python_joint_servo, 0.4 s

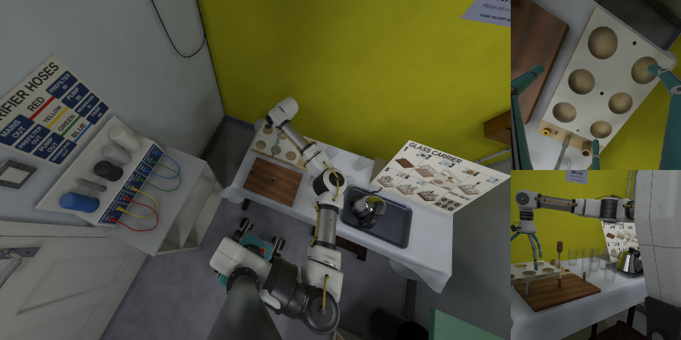R joints 91 -7 -84 60 81 -92 60, 672 162 63, 0 0 -100, 99 11 0, 175, tips 0 -112 190, 97 56 190, -96 55 190. Torso joints 256. Base. Camera 136 25 995, 31 17 -93, 48 -88 0
arm.servo_j([1.585, -0.119, -1.472, 1.045, 1.417, -1.607, 1.050])
arm.gripper.move(0.175)
arm.move_thumb(0.000, -0.112, 0.190)
arm.move_index(0.097, 0.056, 0.190)
arm.move_middle(-0.096, 0.055, 0.190)
torso.move(0.256)
base.move(0.000, 0.000, 0.000)

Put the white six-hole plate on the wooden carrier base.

arm.servo_j([1.559, -0.147, -1.486, 0.993, 1.404, -1.586, 1.027])
